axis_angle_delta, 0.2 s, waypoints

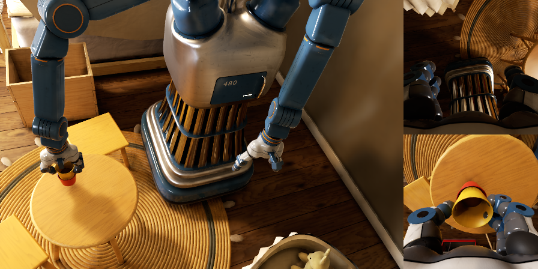R 201 -581 445, 0 -1 -100, -1 100 -1, 45, tips 0 -34 115, 16 33 117, -16 33 117. L 426 -20 595, 9 -10 -99, -10 -99 9, 108, tips 0 66 116, 15 -65 118, -15 -65 118. Camera 828 -483 1417, -53 32 -79, 33 93 15

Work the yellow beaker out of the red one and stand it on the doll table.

right position: 0.3 1.3 3.1; rotation: 0.95 0.29 -0.06 1.0; gripper: 3.0; thumb: 0.0 1.6 -0.6; index: -0.1 -1.6 -0.5; middle: 0.0 -1.5 -0.5
left position: -1.5 -0.6 0.4; rotation: -0.58 -0.60 -0.55 9.0; gripper: 10.1; thumb: 0.0 -0.4 0.0; index: 0.0 0.3 0.0; middle: 0.0 0.3 0.0
